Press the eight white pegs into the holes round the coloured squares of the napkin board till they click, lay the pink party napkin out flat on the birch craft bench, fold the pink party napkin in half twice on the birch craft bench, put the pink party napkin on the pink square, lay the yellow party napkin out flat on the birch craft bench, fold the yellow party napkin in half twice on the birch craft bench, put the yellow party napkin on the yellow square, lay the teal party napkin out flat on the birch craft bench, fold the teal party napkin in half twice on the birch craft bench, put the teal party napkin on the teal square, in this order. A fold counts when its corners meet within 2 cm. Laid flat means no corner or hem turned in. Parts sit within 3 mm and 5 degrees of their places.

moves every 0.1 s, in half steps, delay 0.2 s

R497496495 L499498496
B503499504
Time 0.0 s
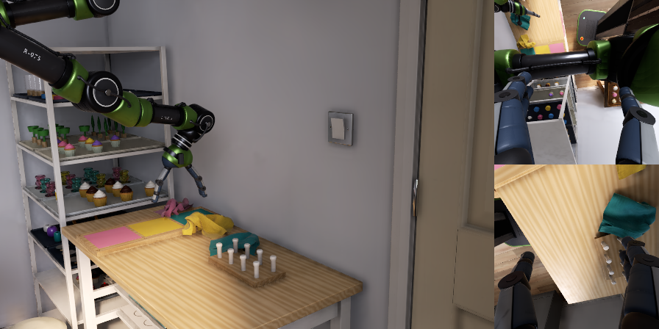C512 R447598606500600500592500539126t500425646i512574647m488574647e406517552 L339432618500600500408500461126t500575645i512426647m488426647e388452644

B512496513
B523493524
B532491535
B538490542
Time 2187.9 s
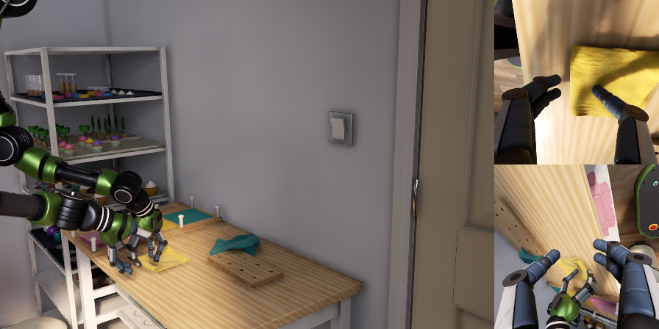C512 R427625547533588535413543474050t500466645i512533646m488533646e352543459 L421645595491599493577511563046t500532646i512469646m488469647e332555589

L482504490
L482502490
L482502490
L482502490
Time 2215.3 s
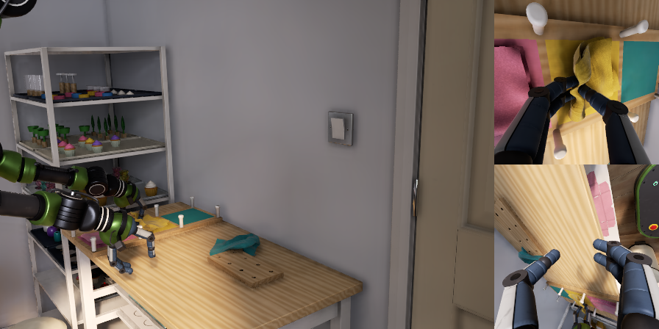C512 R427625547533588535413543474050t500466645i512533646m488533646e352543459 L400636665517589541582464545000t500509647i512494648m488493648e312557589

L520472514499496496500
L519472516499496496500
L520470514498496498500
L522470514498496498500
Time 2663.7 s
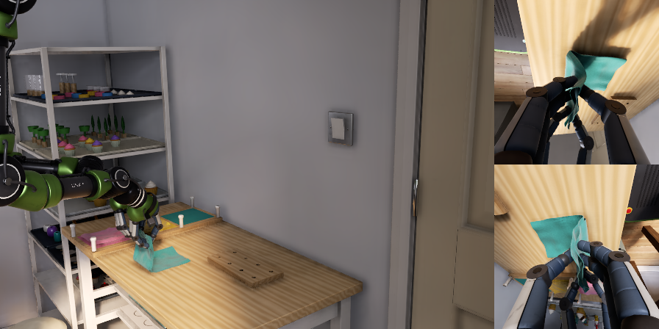C512 R426626586499595531415516449000t500494646i512510647m488507648e372554486 L415627601529595490573485566000t500506646i512493647m488493648e302555588

R523518517490496510500 L523514519494504511500
R523518517492496511500 L523514517494504511500
R525518517492496509500 L523516517494504509500
R526516515492498509500 L523516517494502509500
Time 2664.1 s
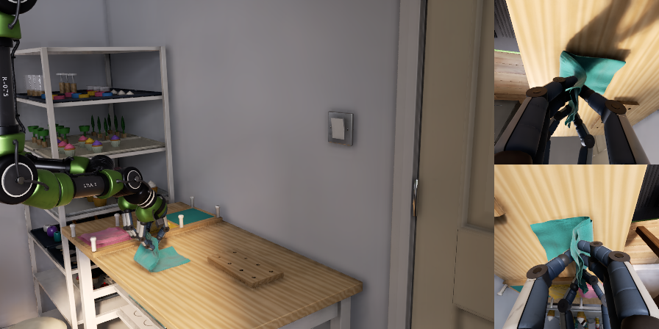C512 R429629589493596526416508447000t500494646i512510647m488507648e375555493 L418629604523596486575491565000t500506646i512493647m488493648e308555588

R524516515492498509500 L523518519494502509500
R523518517494498509500 L523518519494502509500t500489495
R523520517494498509500 L523518519494504509500
R523520517495498507500 L523518519494502509500
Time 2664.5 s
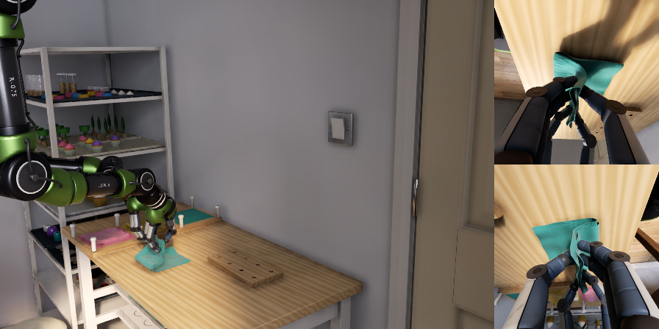C512 R433632592487597522416501445000t500494646i512510647m488507648e379556500 L422632607518597482577498564000t500506646i512493647m488493648e316555589

R523518517495498507500 L523518517495502507500
R523518517495498507500 L523516517495502507500
R523518517495498507500 L523516517495502505500
R520514512497498505500 L517512516497502505500
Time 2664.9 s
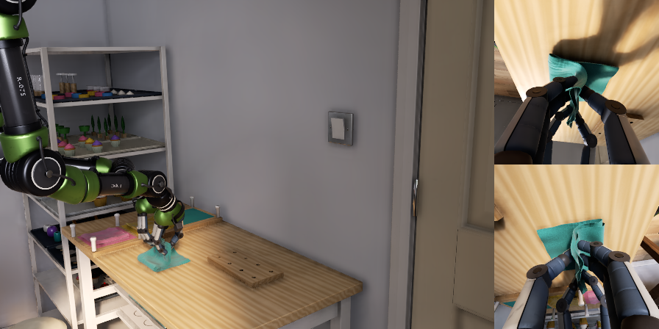C512 R437636595483597519417496444000t500494646i512510647m488507648e384555507 L426636610513597478577504563000t500506646i512493647m488493648e325555592

R516510509497498504500 L514510511497502504500
L507504507
L502502502500500502500
hold
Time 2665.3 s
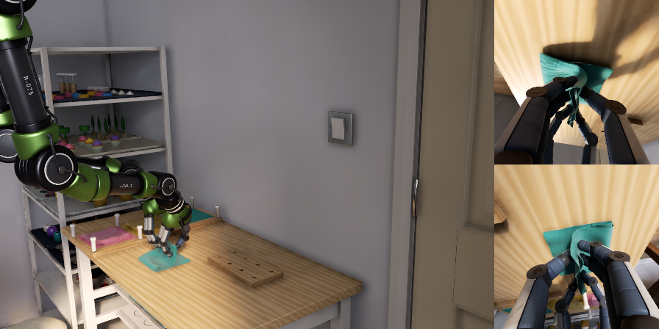C512 R441638598479596516418492444000t500494646i512510647m488507648e388554513 L430638613510596476578508562000t500506646i512493647m488493648e331554594

hold
hold
hold
hold
hold
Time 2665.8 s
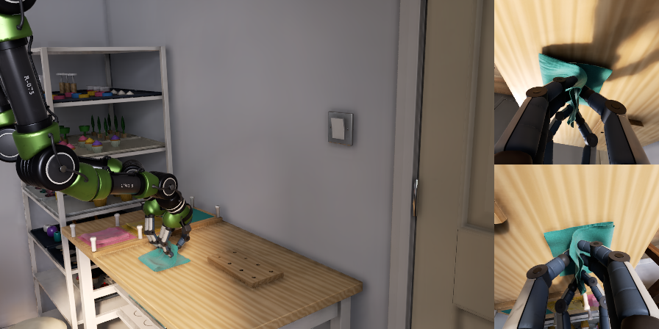C512 R441639598479596516418492443000t500494646i512510647m488507648e389554514 L430639613509597475578508562000t500506646i512493647m488493648e333553594

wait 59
R502500500 L500500502
R504502503 L502504502
R507504505500500502500 L505506505498500500500
R509506506 L507508505
R509508508500498502500 L509510508498500502500
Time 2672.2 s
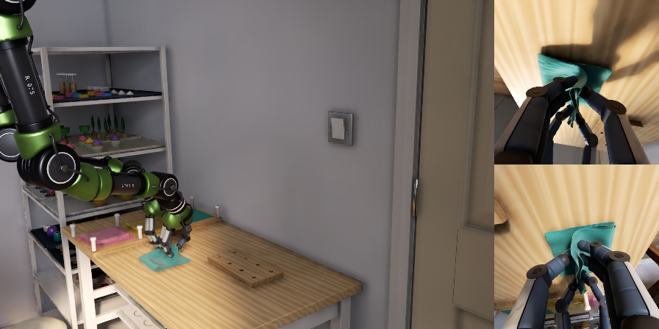C512 R441639598479596516418492443000t500494646i512510647m488507648e390554514 L430639613509597475578508562000t500506646i512493647m488493648e333553594

R509508508 L509510508
R511506506498498502500 L511510508
R511506506 L509510506498502502500
R509506504 L507508505
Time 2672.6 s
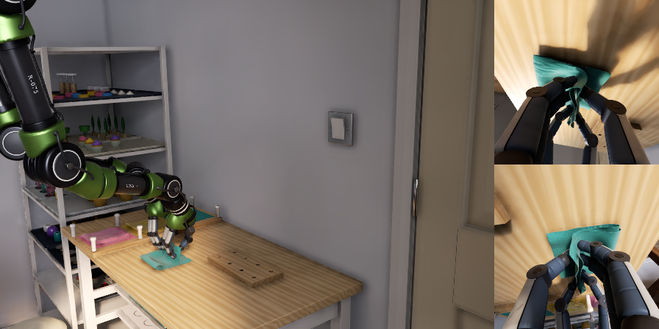C512 R443641600478596515419490443000t500494646i512510647m488507648e392553517 L432641614508596474578510562000t500506646i512493647m488494648e336552595

R507504504500500502500 L507504505
hold
hold
hold
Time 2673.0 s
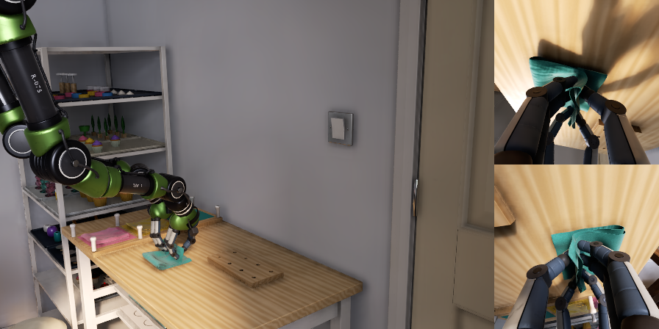C512 R445642601477596514419489443000t500494646i512510647m488507648e394552519 L434642615507596473579511561000t500506646i512493647m488494648e340551597

hold
R502498500t500508496i500495498m500492497 L502498502t500492496i500505498m500507497
R507498505500500498500t500495499i500505499m500505499 L505496505t500505499i500494500m500495499
R513498509t500481499i500516499m500518499 L511496508t500520500i500481500m500481499
R514496511t500476500i500520500m500523499 L514494511502498500500t500525500i500477500m500477499
R516496511502500498500t500479500 L516496511t500521500m500480500
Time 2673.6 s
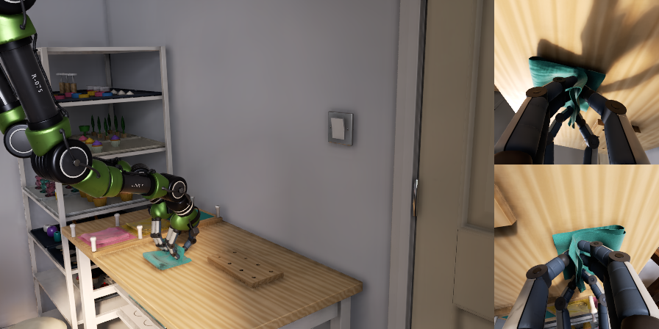C512 R445642601476596514419489443000t500493646i512510647m488507648e395552520 L434642616508596473579511561000t500506646i512493647m488493647e341551597

R516496511t500489500 L514496511
R514496511 L516494511500498498500m500496500
R514496513 L514494513
R510496512500500498500 L510496510
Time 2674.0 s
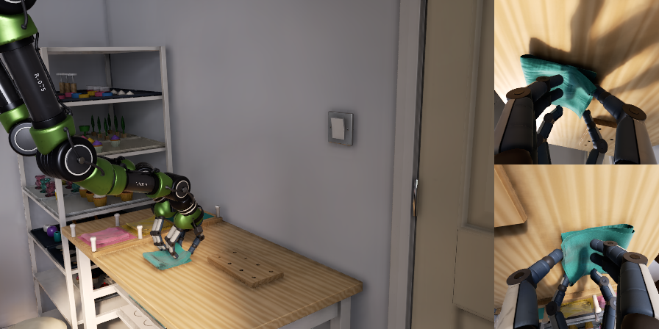C512 R448642603477596515419490443042t500470646i512529647m488529647e397551522 L437642618508596474578511562042t500530646i512471647m488471647e344550598

R506498509 L509496508
R503498505
L502498500
hold
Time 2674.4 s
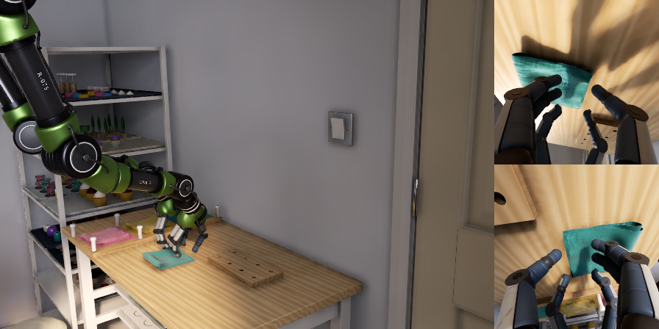C512 R450641605478596515419490443044t500469646i512530647m488530647e399550525 L439641620508596474578510562044t500531646i512470647m488470647e346549599

hold
R498486498 L498486500t500501500i500499500m500499500
R499474496 L496474499
R500462490 L493462496
